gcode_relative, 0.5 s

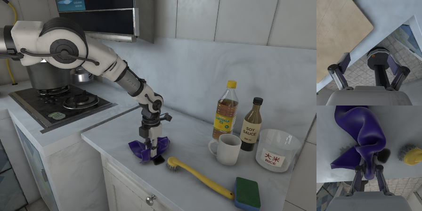R 314 -809 25, 0 0 -100, -74 -67 0, 15. L 679 248 188, 0 0 -100, 0 -100 0, 96. Camera -262 -792 497, 90 -7 -42, -7 -100 1

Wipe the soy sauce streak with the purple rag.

T1 G91 G1 X-14.8 Y-12.2 Z-0.1 A0.0 B0.0 C0.0 S8.1
